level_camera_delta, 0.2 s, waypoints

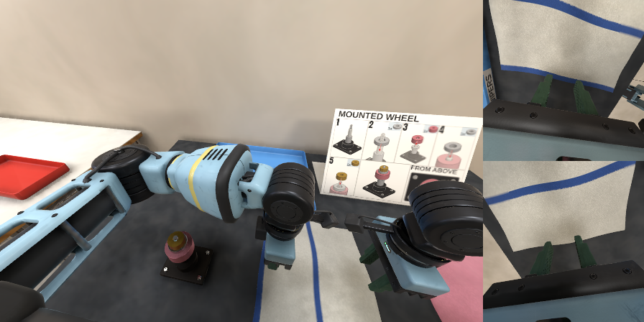R 274 395 118, -1 100 -1, 20 1 98, 40. L 74 397 157, 1 100 -1, -20 -1 -98, 40. Base. Camera 1316, 0 63 78, 100 0 0

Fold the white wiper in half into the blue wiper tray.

R502547500500501500500 L498546498500501500500 B500500500
